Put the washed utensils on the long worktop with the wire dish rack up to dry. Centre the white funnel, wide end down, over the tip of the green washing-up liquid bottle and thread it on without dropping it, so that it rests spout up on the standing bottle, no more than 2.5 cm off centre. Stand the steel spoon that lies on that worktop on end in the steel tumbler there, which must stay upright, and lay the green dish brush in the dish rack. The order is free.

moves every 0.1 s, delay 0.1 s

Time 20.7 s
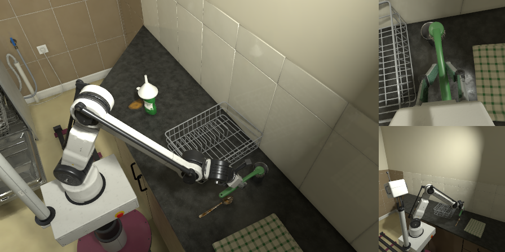C549 R558777411548582530553500415020e425664410

R472474561501498500500
R471481564500497500500
R471486566
R470492566
R470498565501498500500
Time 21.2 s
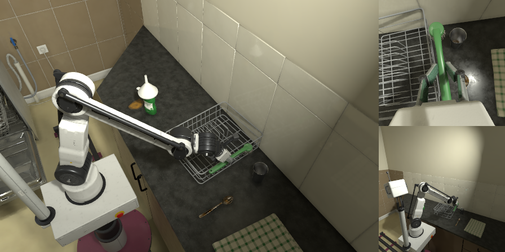C549 R547768436547582531555500417020e410657418

R472510562
R474522556501497500500
R480533544
R486538530
R492536517
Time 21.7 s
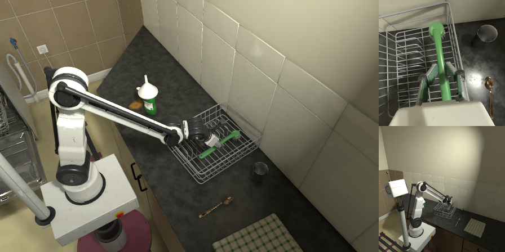C549 R537774458547582533557500418020e405656424

R496531508500499500500
R498520503
R499511501500499500500
hold
hold
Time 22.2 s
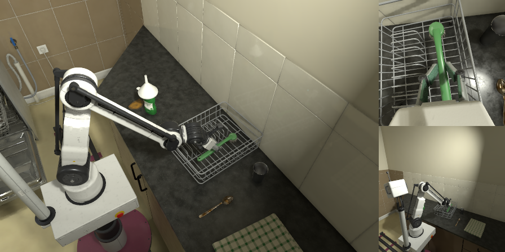C549 R536784461547582533558500419020e412658426

hold
hold
R500508500
R500518500
R500529500
R500536500
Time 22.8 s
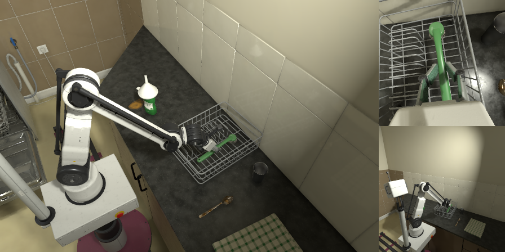C549 R536788461547582534558500419020e414659426

R500537500
R500535500
R500528500
R499521500
R499515500
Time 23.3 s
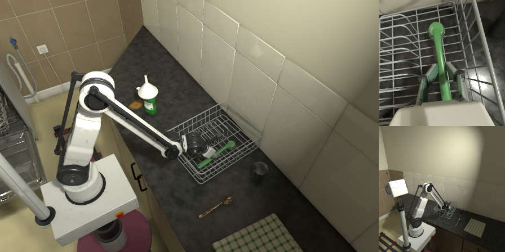C549 R536801461547582534558500419020e425664428

R499510500500500500520
hold
hold
hold
hold
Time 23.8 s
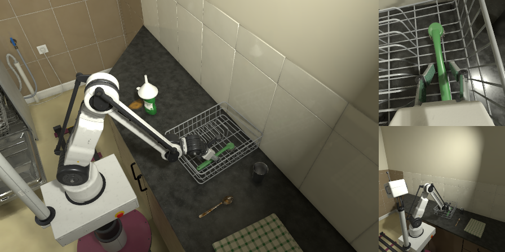C549 R535804461547582534558500419041e428665428

hold
R500490500
R500478499
R500463497500501501500
R499452493
R498443485500502500500
R496440476500502500500
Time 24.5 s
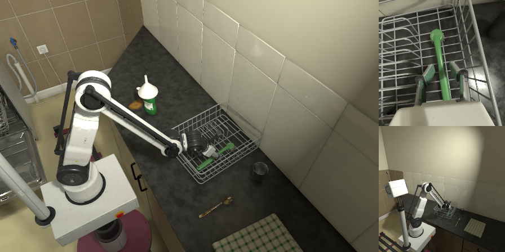C549 R535795461546582533558500419041e420662427

R493444463500503500500
R491453452
R490468441500503500500
R488482434
R488496431499502500500
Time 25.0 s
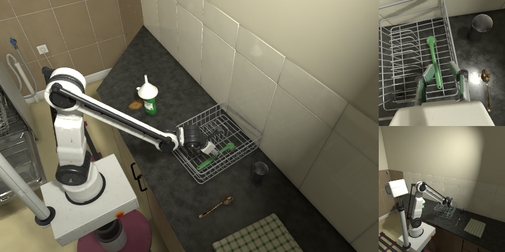C549 R533774446546583532556501417041e401655421

R488506430499502500500
R488514430499502500500
R489520431499503500500
R489526433
R490530435499503500500
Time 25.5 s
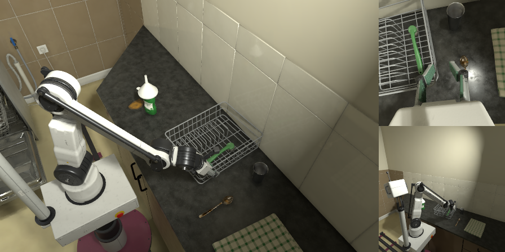C549 R528776419547583530553500415041e399655416

R491537440
R493542446499502501500
R496545458499502501500
R499545470
R501541482499502501500
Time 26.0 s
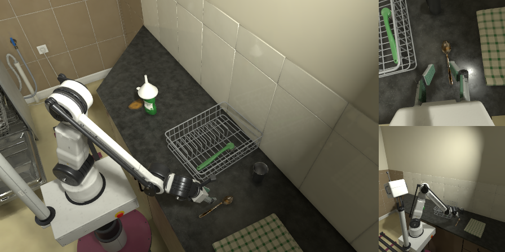C549 R524791396548583529551500414041e410658408

R502534491
R502522496
R500511499
hold
hold
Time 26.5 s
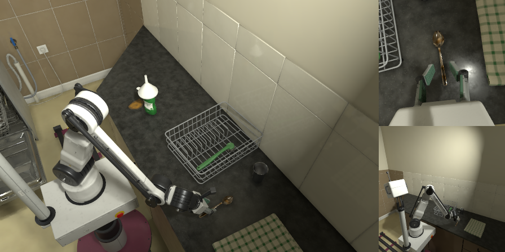C549 R525803391548583527549500413041e421663403

hold
R503507501
R504515503
R506523504
R507526504
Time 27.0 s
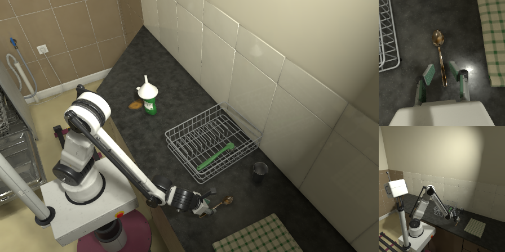C549 R525806392548583527549500413041e423664402

R506523503
R505519503
R503512502
hold
hold
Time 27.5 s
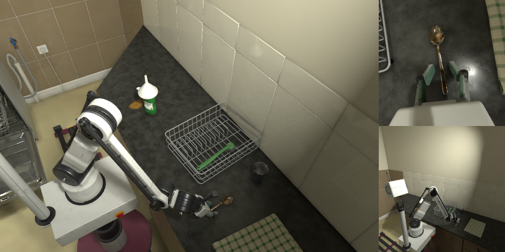C549 R527813393548583527549500413041e431669400

R500502500500500500490
R500502500500500500490
R500502500500500500490
R501502499500500500490
R501502500500500500490
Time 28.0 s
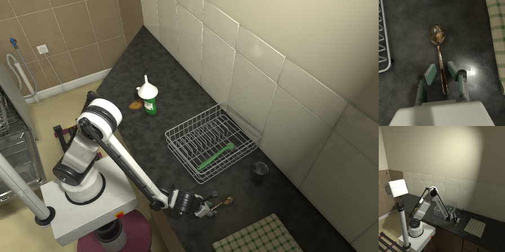C549 R527813393548583527549500413029e431669400

R501502500500500500490
R501502501500500500490
R501502500500500501483
hold
R501501500
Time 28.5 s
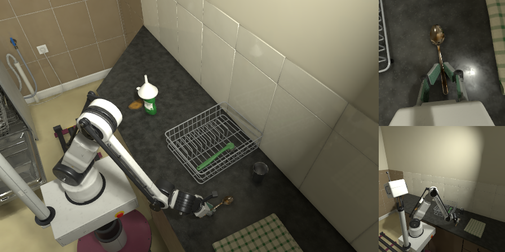C549 R527814393548583527549500413010e432669400

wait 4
R501495500497498498500
R502488501494496497500
R503477502490492495500
R505470503487489494500
R509464504484487493500
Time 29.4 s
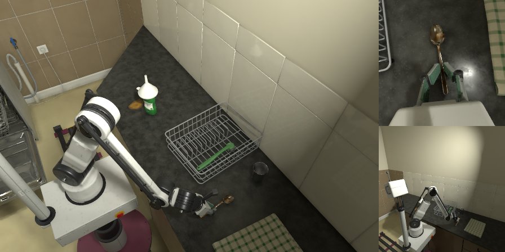C549 R528811393549584525552495415010e429667401

R513462506483485492500
R517462509481484492500
R520463510481484493500
R523465512480484494500
R524466513480485495500
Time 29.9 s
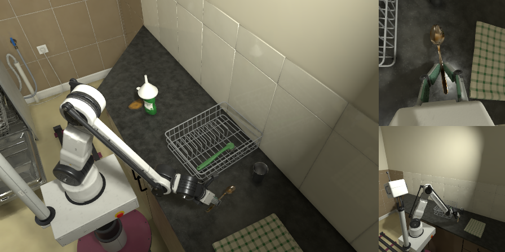C549 R533796395552584515567471431010e418661409

R526468514480484495500
R527469515480484496500
R529470515480484497500
R530471516480484498500
R531473517480484499500
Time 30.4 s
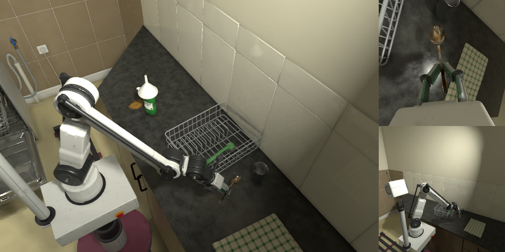C549 R543783401554584504577452458010e413658414

R531474517479484500500
R531476517479484501500
R532476517480485502500
R532477517480485502500
R533477518480484503500
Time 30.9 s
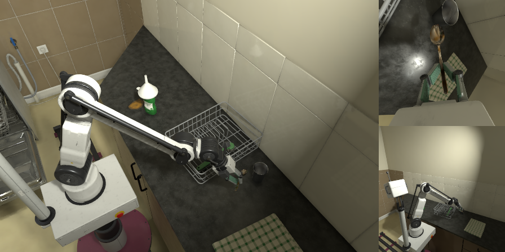C549 R556773407554584492583446491010e415659418

R533478518480484504500
R533478518481484505500
R533479518481484506500
R533480518481485507500
R534481519481485508500
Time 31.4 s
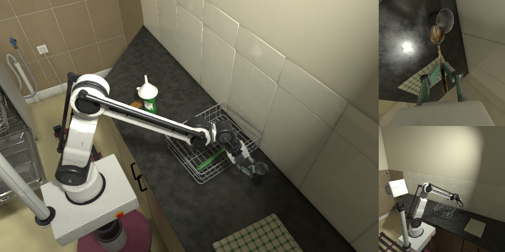C549 R569764414551584481585453523010e422662422

R534482519482485508500
R535484519483484509500
R534486519483484510500
R535489519484484510500
R534494519484485511500
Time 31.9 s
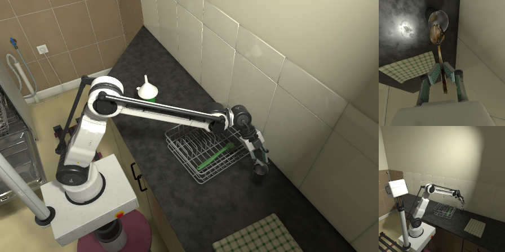C549 R583757422546584471582473551010e433668426

R530501517486487510500
R524509514488488509500
R515513509491491507500
R508514505493493506500
R503510502
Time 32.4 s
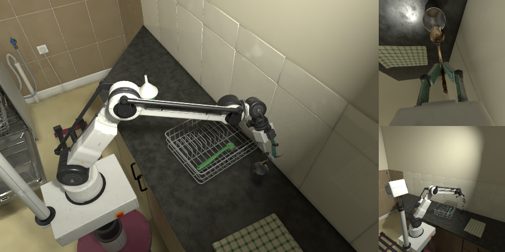C549 R594758428540584463573495568010e446677431

hold
hold
R500501500500499500500
hold
hold
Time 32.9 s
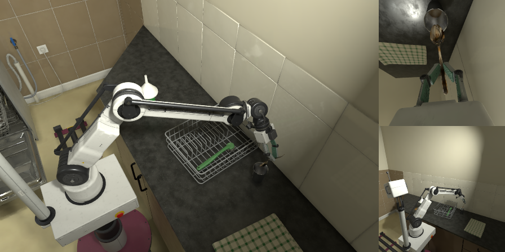C549 R595760428539583461571500571010e448679432

hold
R500509500
R499518501
R499530501
R499537502
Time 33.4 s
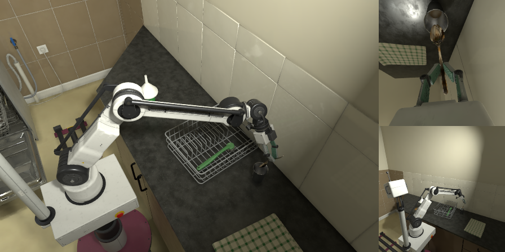C549 R595763428539583461570500571010e448680432

R498542502
R498543503
R498540503
R498535502
R499528501
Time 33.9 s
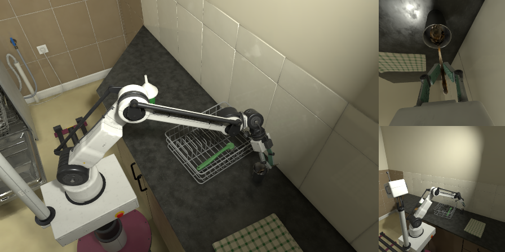C549 R594778429540583461570500571010e452683433

R499521501
R499514501
R499510501500500500520
hold
R500503500
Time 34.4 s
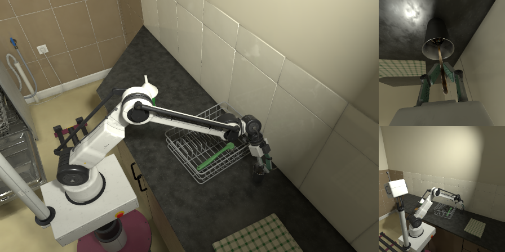C549 R594787430539583461570500571011e455686434

hold
hold
hold
R496492503
R492484508500500500505
R486472514
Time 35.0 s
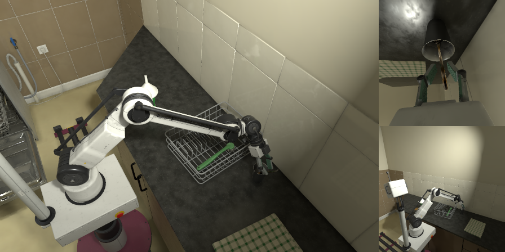C549 R593787430540583461570500571030e455686434

R481464519500500500510
R476457524
R471453528500500500509
R469452529
R469454530500500500508
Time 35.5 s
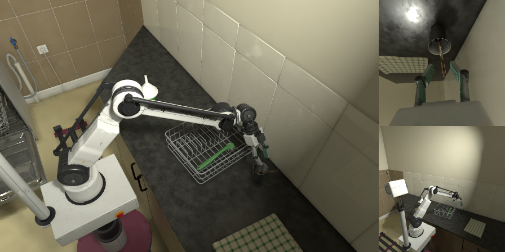C549 R586773437539583461570500571049e446678435

R472458527
R475464524500500500505
R480471520
R484477515
R490486510
